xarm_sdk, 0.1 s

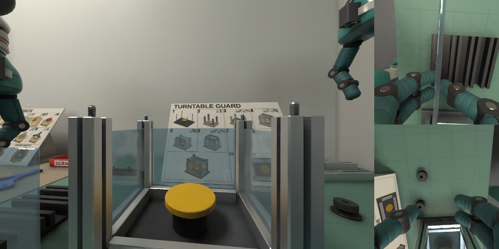R 420 -273 240, 0 -1 -100, -100 0 0, 43, tips 0 -30 145, 12 30 146, -12 30 147. L 330 313 137, 0 0 -100, 100 1 0, 1, tips 0 10 145, 12 -8 146, -12 -8 147. Base. Head 6 0. Camera 191 9 179, 100 10 0, 10 -100 0
right.set_servo_cartesian([420.2, -273.3, 240.3, 179.7, -0.4, -90.0])
right.set_gripper_position(292)
right.move_thumb(0.0, -30.4, 145.0)
right.move_index(11.5, 29.6, 146.2)
right.move_middle(-11.5, 30.3, 146.9)
left.set_servo_cartesian([330.0, 313.2, 137.2, 179.8, 0.3, 90.4])
left.set_gripper_position(5)
left.move_thumb(0.0, 9.7, 145.1)
left.move_index(11.5, -8.1, 146.3)
left.move_middle(-11.5, -8.2, 146.5)
base.move(0.0, 0.0, 0.0)
head.move(5.6, 0.1)

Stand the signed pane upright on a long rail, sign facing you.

right.set_servo_cartesian([420.1, -273.3, 240.4, 179.7, -0.4, -90.0])
right.set_gripper_position(295)
right.move_thumb(0.0, -30.5, 145.0)
right.move_index(11.5, 29.7, 146.1)
right.move_middle(-11.5, 30.4, 146.8)
left.set_gripper_position(0)
left.move_thumb(0.0, -15.1, 130.7)
left.move_index(11.5, 10.3, 137.0)
left.move_middle(-11.5, 10.0, 137.2)
base.move(0.1, 0.0, 0.0)
